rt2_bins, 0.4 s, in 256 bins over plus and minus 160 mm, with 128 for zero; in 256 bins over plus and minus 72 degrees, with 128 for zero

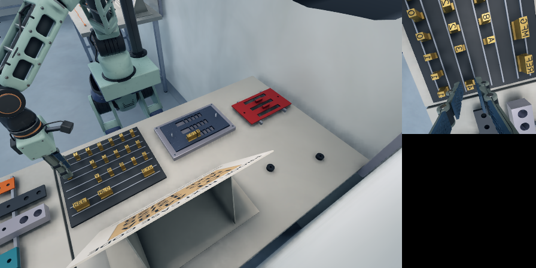R 404 -309 51, 0 0 -100, 100 0 0, 28. Base. Camera 920 -140 618, -54 36 -76, 54 84 1

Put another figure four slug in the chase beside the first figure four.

0 128 128 116 128 128 128 204 128 128 128
